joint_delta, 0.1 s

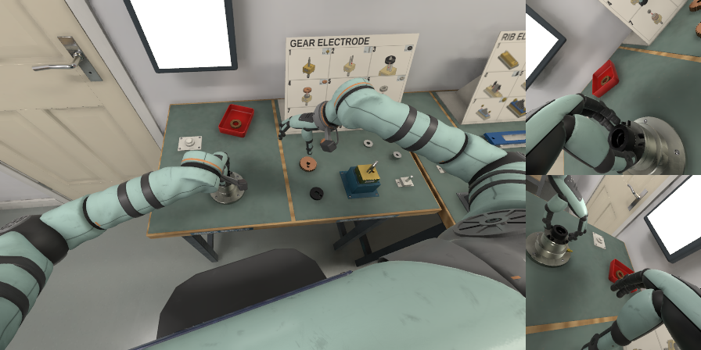R joints 24 62 -25 126 79 -78 39, 415 -223 973, 0 0 -100, 82 57 0, 76, tips 13 -5 105, 20 84 105, 5 84 106. L joints 52 25 -67 109 50 -100 101, 415 -17 901, 1 -1 -100, -96 28 -1, 40, tips 13 -13 104, 20 -66 105, 5 -66 106. Torso joints 313. Base. Head -17 56. Camera 90 -22 1426, 48 -16 -86, -30 -96 2

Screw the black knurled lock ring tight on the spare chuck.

R500500500500500500500501m500501500 L448399548458510249737500t500499500i500500500m500500500 B500500500 E501500
